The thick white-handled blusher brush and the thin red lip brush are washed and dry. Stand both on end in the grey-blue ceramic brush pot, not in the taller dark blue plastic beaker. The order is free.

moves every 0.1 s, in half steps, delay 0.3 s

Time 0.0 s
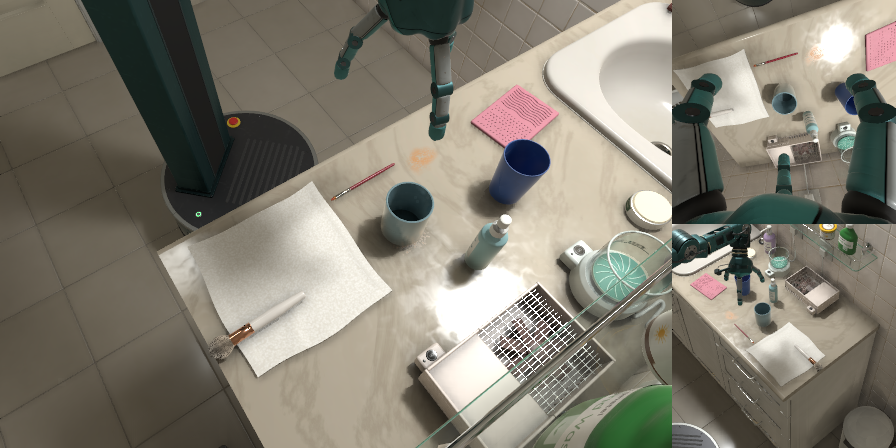C561 R525599356500600500598500481148t500416653i573542653m427542653e501521401

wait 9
R500502500500498500500
R506510494502490496500t500506500i495497500m505497500
R512516490502484490500t500512500i490494500m510494500
R508514492502486492500i490494500m510494500
Rt500509500i491495500m509495500
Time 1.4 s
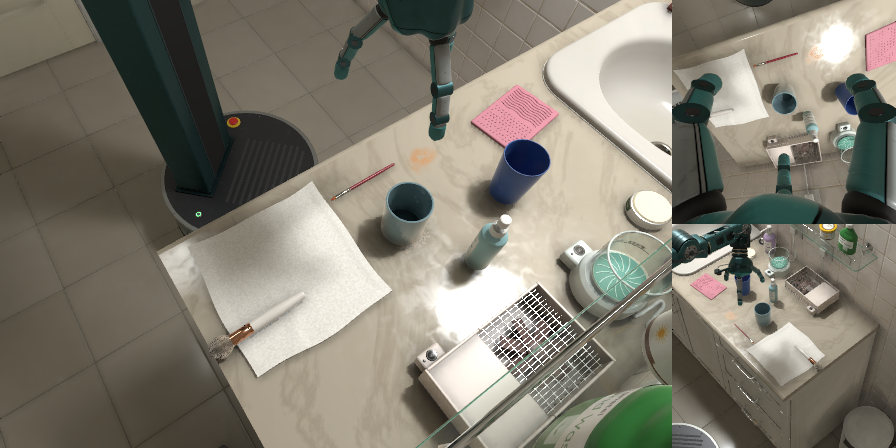C561 R525599356500600500598500482148t500416653i573542653m427542653e501521401

Rt500506500i491495500m509495500
Rt500505500i491495500m509495500
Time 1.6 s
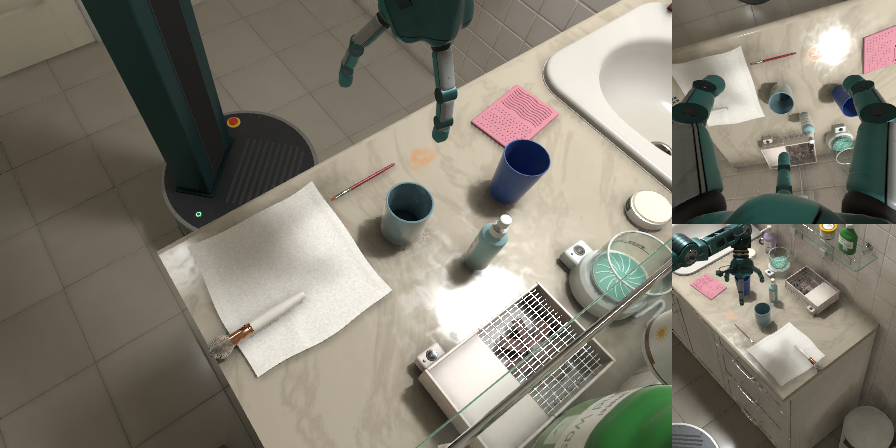C561 R526601355503600501599497487140t500422653i568539653m432539653e501525401

Rt500505500i491495500m509495500
Rt500507500i491495500m509495500
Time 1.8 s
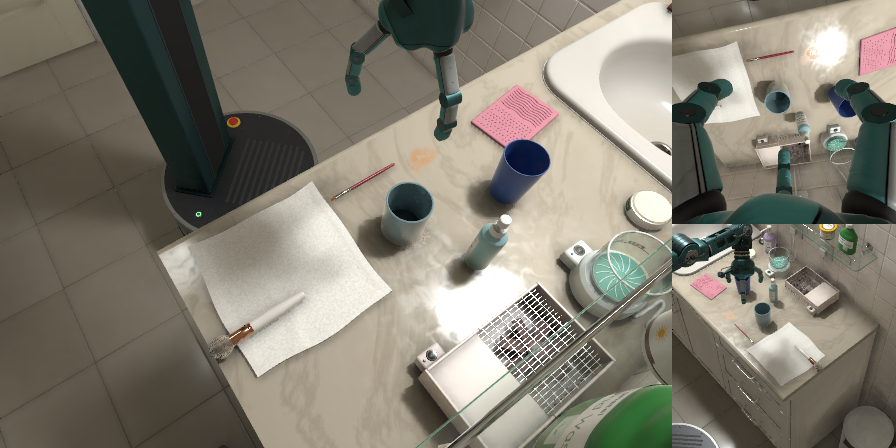C561 R526602355504600502599496490126t500428653i562536653m438536653e500525401

Rt500508500i490495500m510495500
Rt500508500i490494500m510494500
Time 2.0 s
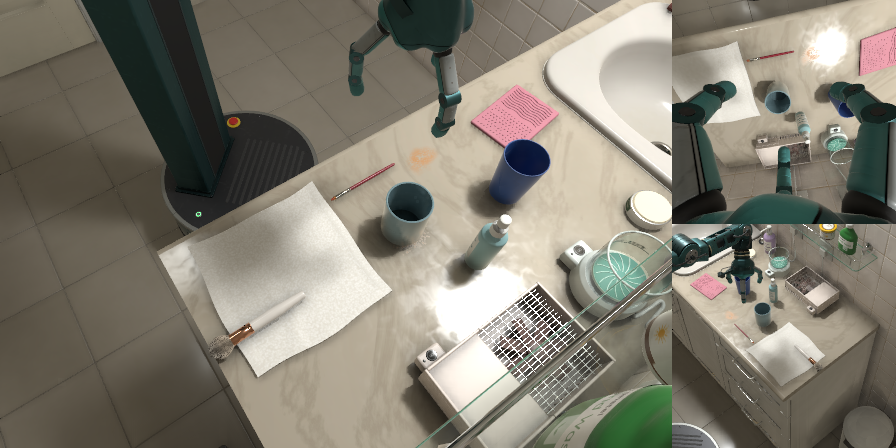C561 R526602355504600502599496490115t500432653i556532653m444532653e500525401

R500500500t500508500i490494500m510494500
R502504498500496498500t500508500i490494495m510494495
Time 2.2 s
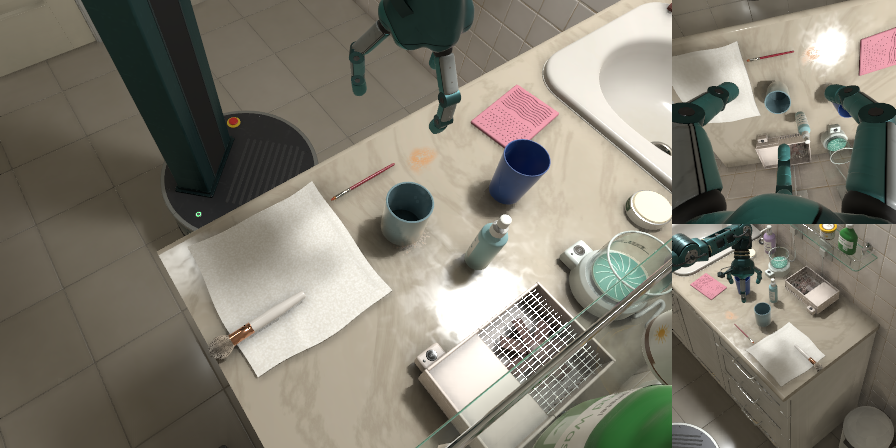C561 R526602355504600502599496490103t500437653i550529653m450529653e501525401

R504508496500490496500t500508500i490494490m510494490
R508512492500484494500t500508500i490494486m510494486e496524500
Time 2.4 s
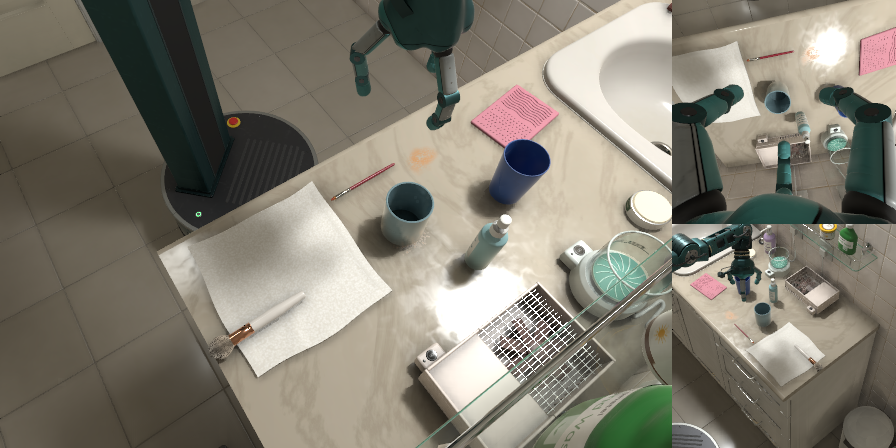C561 R526602355504600502599496490093t500441653i546526653m454526653e501525401

R510516488502480492500t500511495i490494488m510494488e490544506
R508524488502474490500t500512491i490494493m510494493e488554506
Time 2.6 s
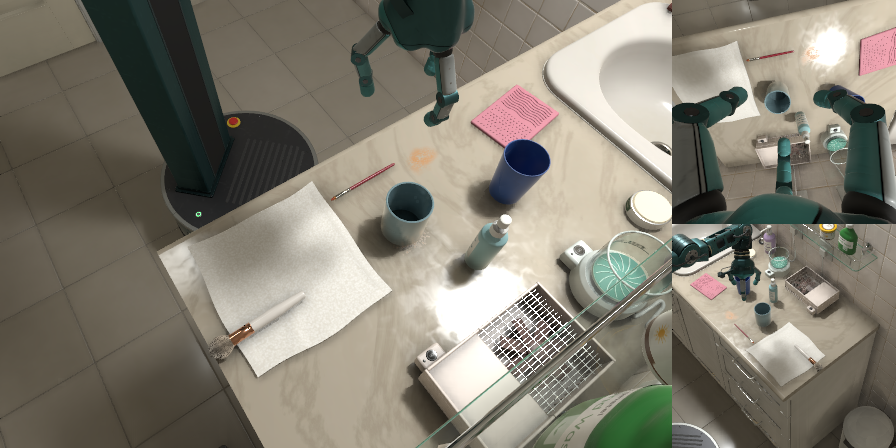C561 R526602355505600502600495491080t500445653i539523652m461523652e500526401

R508524486502468488500t500512488i491495497m509495497e486552508
R504524488500462488500t500512488i494497499m506497499e482560510
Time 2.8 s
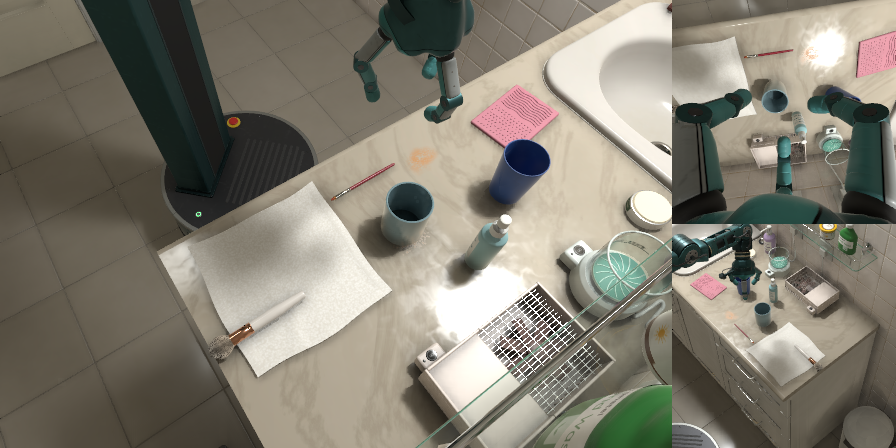C561 R527603354507600502600493497066t500450653i532519644m468519644e500527401

R498526490498458490500t500510492i495497499m505497499e480572514
R492524490496454492500t500508496i496498500m504498500
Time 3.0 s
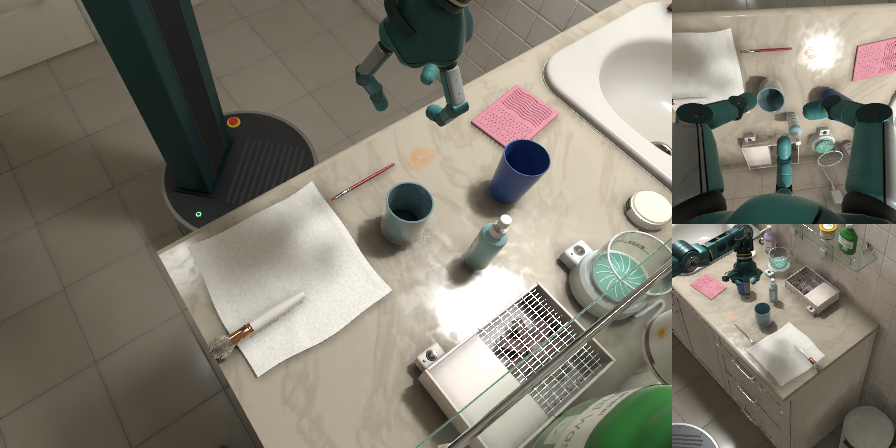C561 R528605353510599504599490505052t500458649i526515638m474515638e499533401

R486524494496452494500t500506499
R478522496496452496500t500505500i498499500m502499500
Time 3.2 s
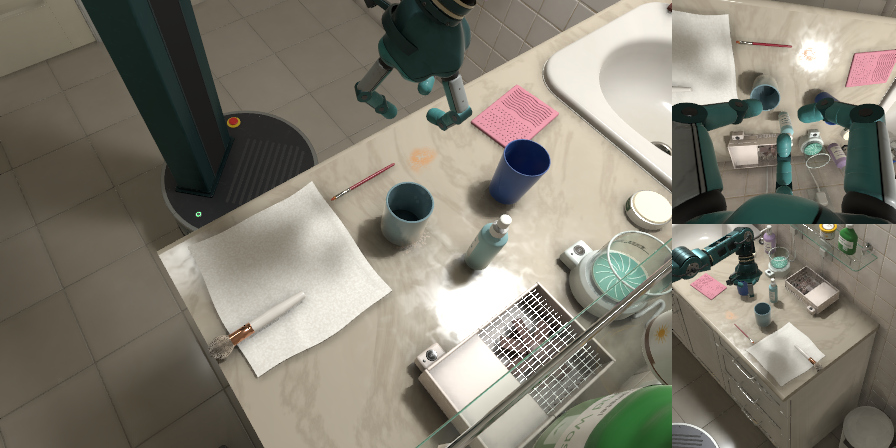C561 R529608352513599506597486518039t500466641i522512637m478512637e497538402

R470518500494452498500t500505500
R464514502492454502500t500503499i499499499m501499499
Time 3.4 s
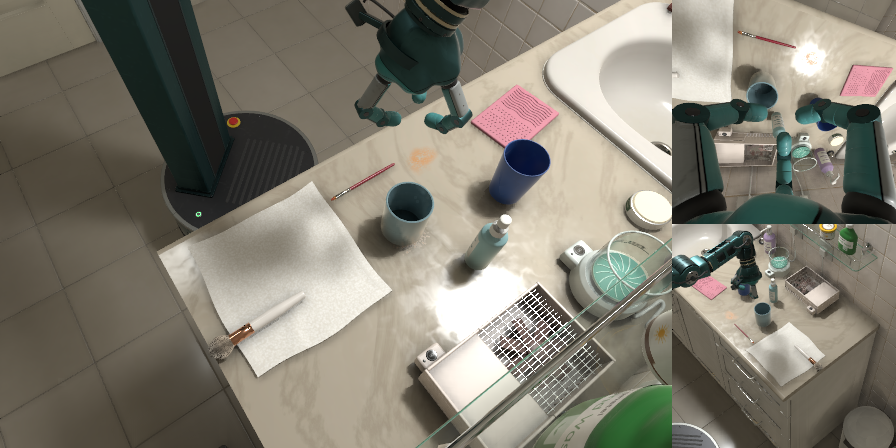C561 R528610351515599507592483534032t500472637i519511636m481511636e495546404

R460512506490456504500t500504498i495497497m505497497
R458508508490458508500t500502500i499500500m501500500
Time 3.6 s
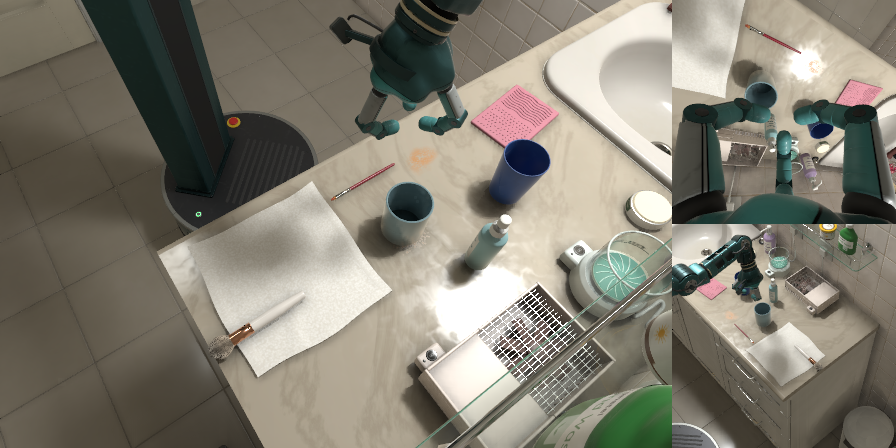C561 R525613350515598509583482554027t500476637i518510637m482510637e490557408

R456504508490462510500t500502499i497498498m503498498
R458500508490466510500t500500501i502501502m498501502
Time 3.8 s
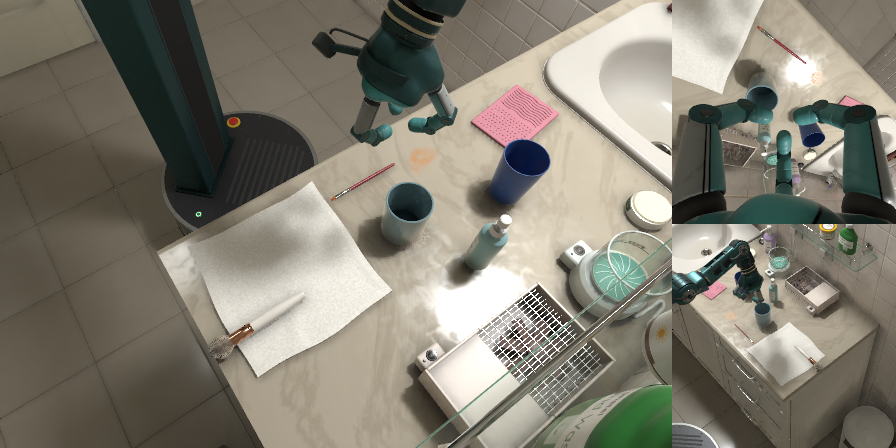C561 R521614350513599508573485567025t500478636i517510636m483510636e487564411

R462500508492470508500i502501501m498501501
R468498506492476508500t500500501
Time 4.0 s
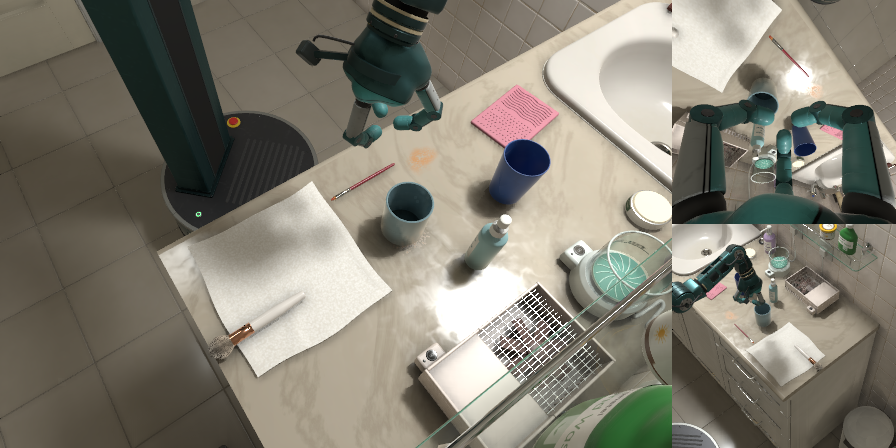C561 R518615351510599507565488575020t500479636i515509635m485509635e485567413

R474498504494484508500
R482498504496490506500
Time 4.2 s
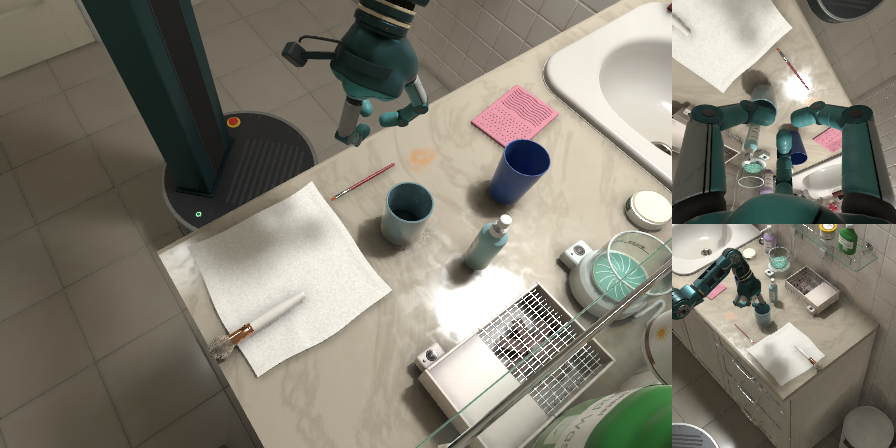C561 R513615352506600504555493583020t500480636i515509635m485509635e482571416

R490500502498494502500
hold
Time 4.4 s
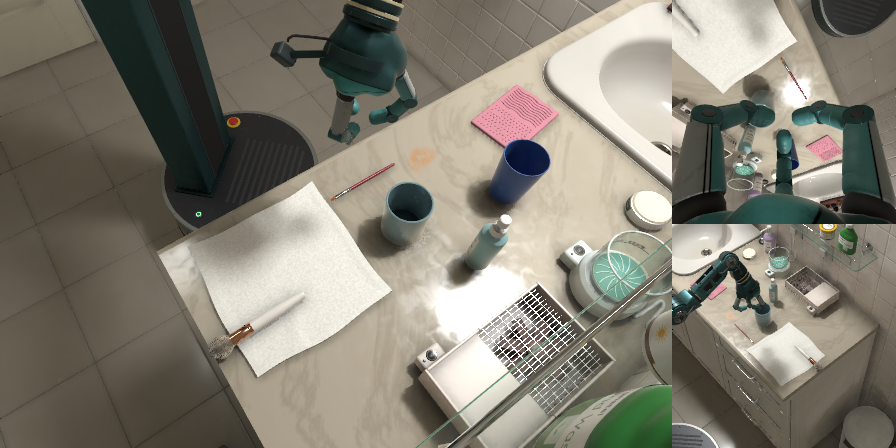C561 R510615352503600502547497588023t500480636i517510636m483510636e480575419

hold
hold
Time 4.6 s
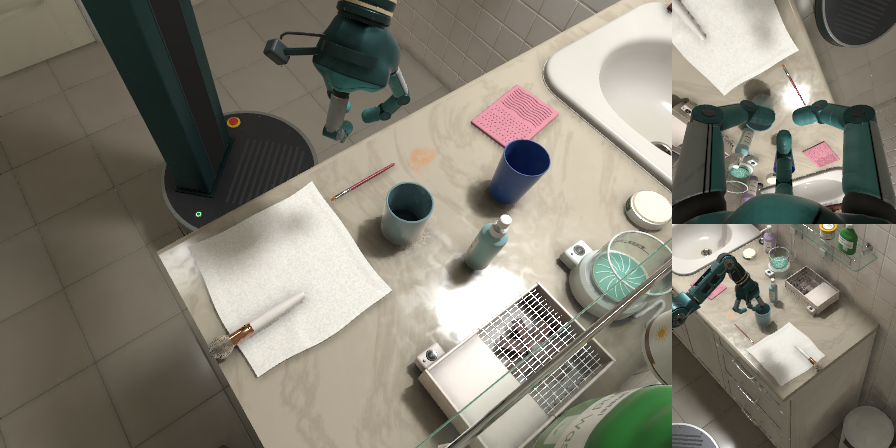C561 R508615353500600500544500590023t500480637i517510636m483510636e479576420

R500502502
R500510502e502510500
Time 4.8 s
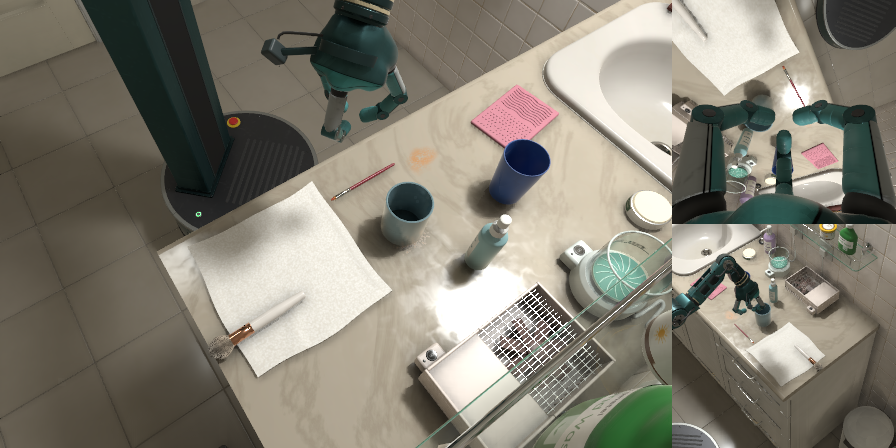C561 R507615353500600500543500590023t500480637i517510636m483510636e478577420

R500522500e502522500
R500536500e502534498
R500546500e500542500
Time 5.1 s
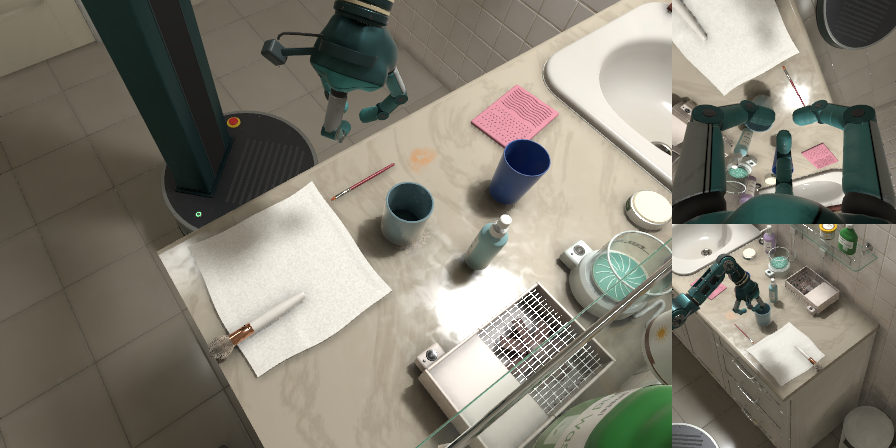C561 R507615353500600500543500590023t500480637i517510636m483510636e478577420

R500554500e500546502
R500550500e500544500
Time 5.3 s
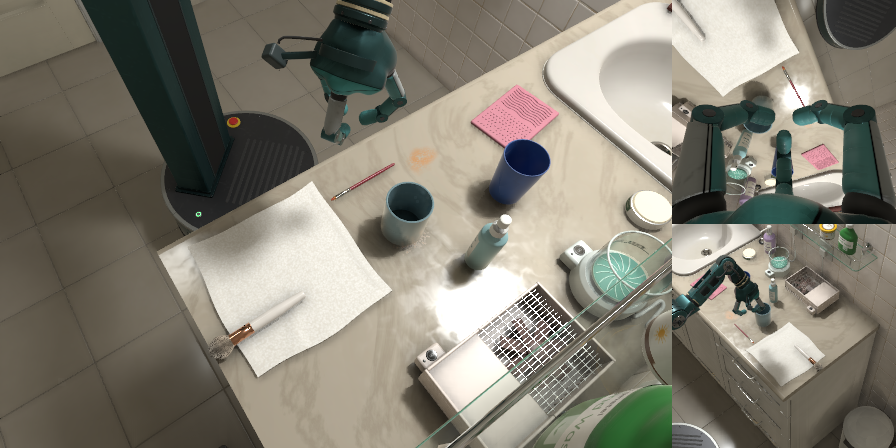C561 R507617353500600500543500590023t500480637i517510636m483510636e478579420

R500544500e500542500
R500540500e500542500
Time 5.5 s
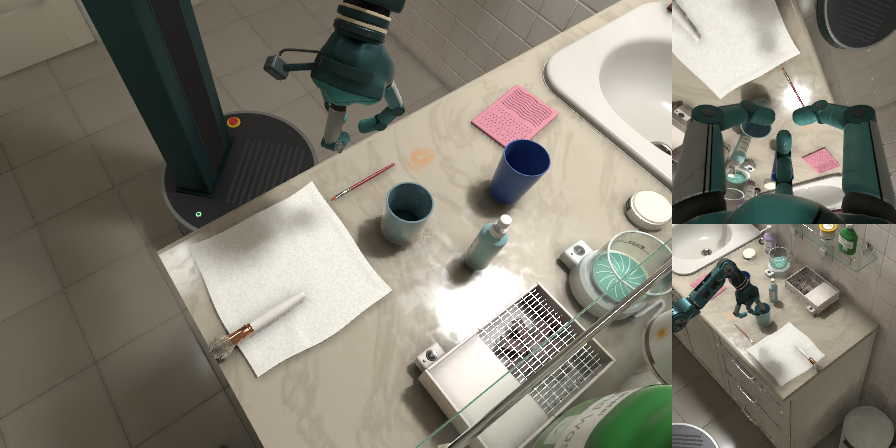C561 R507622353500600500543500590023t500480637i517510636m483510636e478583420

R500542502e500542500
R500540502e502542500
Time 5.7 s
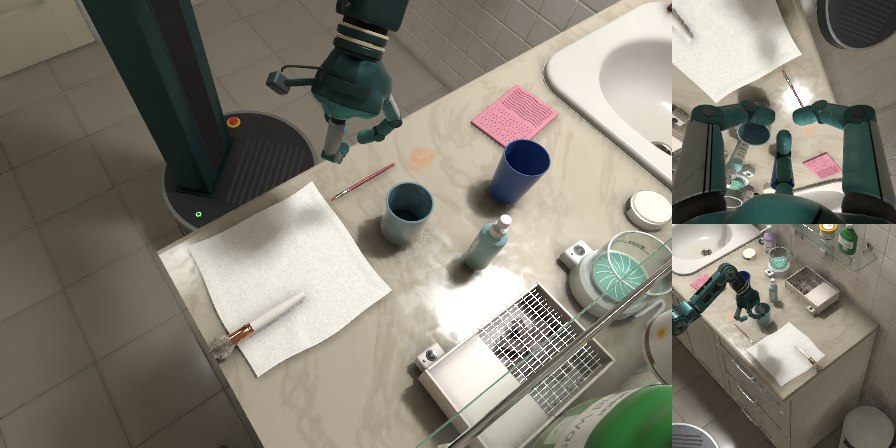C561 R507629353500600500543500590023t500480637i517510636m483510636e478590421

R500540500e502542500
R500542500e502542498
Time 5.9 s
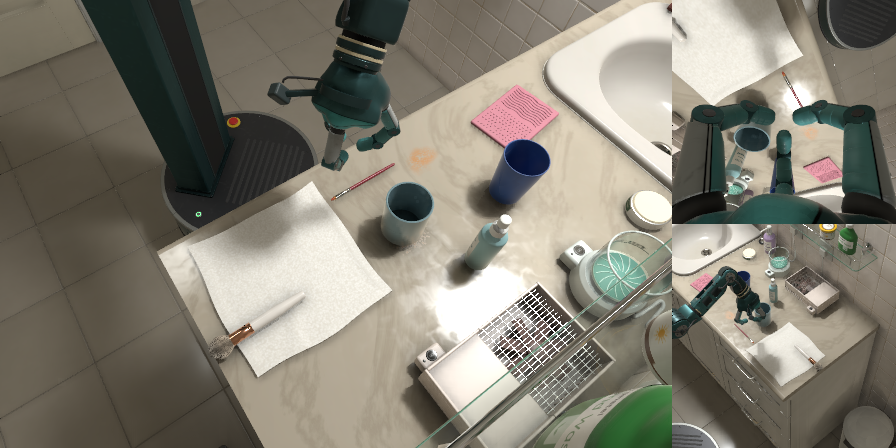C561 R507632353500600500543500590023t500480637i517510636m483510636e478592421

R500542500e500542498
R500540500e500542500
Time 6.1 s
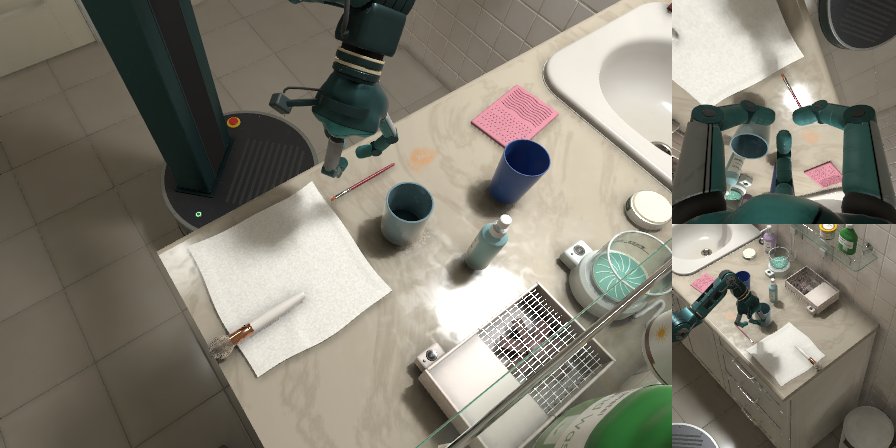C561 R507636353500600500543500590023t500480637i517510636m483510636e478597421

R500540500e502542498
R500542500e502542498
